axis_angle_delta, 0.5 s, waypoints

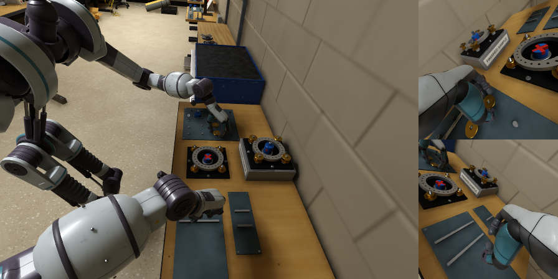R 607 -365 903, -1 1 -100, 91 42 -1, 9, tips 24 37 133, 26 79 135, 8 54 93. L 693 171 827, -1 -1 -100, -87 50 0, 40, tips 22 -27 153, 34 -86 155, 9 -89 154. Base. Camera 548 -707 1554, 9 74 -66, 100 -5 8

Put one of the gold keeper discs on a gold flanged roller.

right position: 0.0 0.0 0.0; gripper: 1.0; thumb: 0.0 0.0 0.0; index: 0.0 0.1 0.0; middle: 0.0 0.0 0.0
left position: 0.0 0.0 0.0; gripper: 3.5; thumb: 0.0 0.0 0.0; index: 0.0 0.2 0.0; middle: 0.0 0.8 0.1
base: 0.0 0.0 0.0
